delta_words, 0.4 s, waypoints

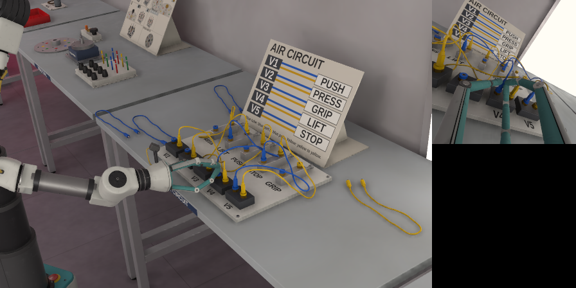R -60 837 1396, 90 14 41, 42 1 -91, 4, tips 0 -10 198, 6 5 197, -1 7 197. Base. Camera 902, -3 48 88, 100 7 0

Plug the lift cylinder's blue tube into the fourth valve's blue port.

R up 2 tipaway 0 open 2t500499500i502501500m498501500 B500500500
